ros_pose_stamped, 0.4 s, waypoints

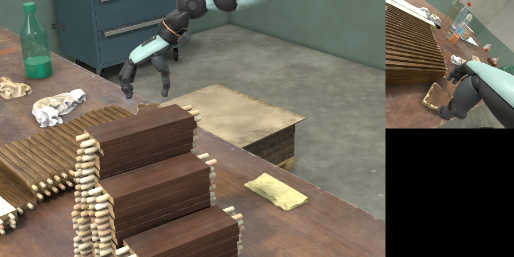R 315 -480 71, 1 -1 -100, 62 -78 2, 67, tips 15 6 124, 24 87 125, 5 87 125, -14 88 121, -37 87 110. Base. Camera 1311 494 638, -69 -58 -43, -63 78 -4
pose: {position: {x: 0.3145, y: -0.4804, z: 0.0706}, orientation: {x: 0.944, y: 0.328, z: 0.002, w: 0.008}}
gripper: {position: 0.0666}
thumb: {thumb_x: 0.0152, thumb_y: 0.0057, thumb_z: 0.1239}
index: {index_x: 0.0242, index_y: 0.0874, index_z: 0.1250}
middle: {middle_x: 0.0050, middle_y: 0.0871, middle_z: 0.1252}
ring: {ring_x: -0.0144, ring_y: 0.0876, ring_z: 0.1214}
little: {little_x: -0.0365, little_y: 0.0873, little_z: 0.1096}
base: {forward: 0.0000, left: 0.0000, turn_left: 0.000}

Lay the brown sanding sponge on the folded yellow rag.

pose: {position: {x: 0.3147, y: -0.4785, z: 0.0194}, orientation: {x: 0.945, y: 0.328, z: 0.002, w: 0.009}}
gripper: {position: 0.0668}
thumb: {thumb_x: 0.0149, thumb_y: 0.0051, thumb_z: 0.1239}
index: {index_x: 0.0242, index_y: 0.0876, index_z: 0.1250}
middle: {middle_x: 0.0050, middle_y: 0.0879, middle_z: 0.1252}
ring: {ring_x: -0.0144, ring_y: 0.0878, ring_z: 0.1214}
little: {little_x: -0.0371, little_y: 0.0872, little_z: 0.1097}
base: {forward: 0.0001, left: 0.0002, turn_left: 0.000}
